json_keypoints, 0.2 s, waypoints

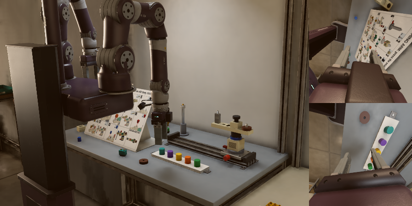R 282 -176 129, -1 0 -100, 90 44 -1, 62. L 302 308 322, 0 0 -100, 99 14 0, 62. Base. Camera -696 -1130 623, 68 69 -24, 70 -71 -3
{"right": {"points": [282.5, -175.5, 249.0, 245.2, -193.9, 129.3, 318.6, -157.6, 128.8]}, "left": {"points": [301.9, 308.4, 442.2, 342.4, 313.7, 322.2, 261.4, 302.6, 322.2]}, "base": [0.0, 0.0, 0.000]}

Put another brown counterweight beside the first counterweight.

{"right": {"points": [274.0, -130.7, 230.8, 238.3, -153.1, 110.8, 309.3, -108.2, 110.7]}, "left": {"points": [302.1, 308.4, 442.1, 342.6, 313.6, 322.1, 261.6, 302.5, 322.1]}, "base": [0.1, 0.0, 0.000]}
